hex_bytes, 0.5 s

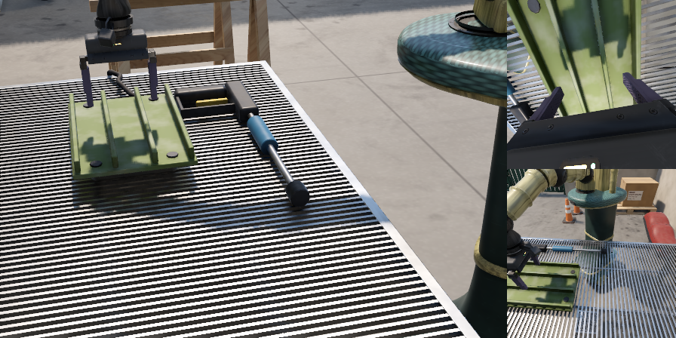R -261 545 1369, 2 100 -8, -97 0 -24, 110. Camera 656, -1 46 89, 100 2 0

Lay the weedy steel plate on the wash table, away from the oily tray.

8037FFA44800800800000
